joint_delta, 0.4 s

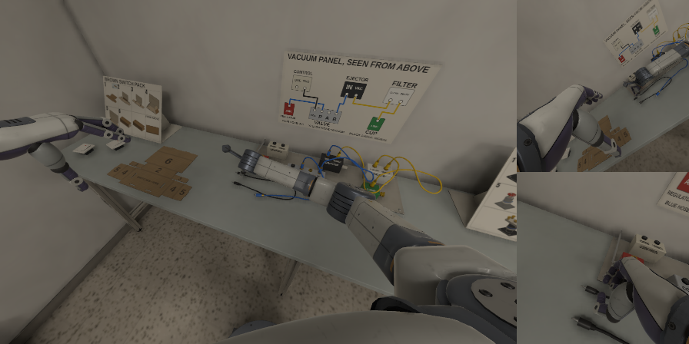R joints 53 19 -64 74 17 -68 97, 703 -88 29, 21 31 -93, 81 -58 -1, 9, tips 17 30 106, 18 64 107, 6 44 73, -10 40 65, -21 39 59. L joints 47 66 -13 130 87 -73 13, 459 220 377, 26 -22 -94, -72 60 -34, 96, tips 15 12 123, 21 -106 124, 4 -106 125, -13 -107 122, -28 -104 102. Torso joints 764. Base. Head -13 46. Camera 128 -19 617, 68 -16 -72, -23 -97 0

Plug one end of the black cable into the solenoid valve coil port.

R490461492427470550507502t501498500i500501500m500500502r500500502l500500500 B500500500 E500500
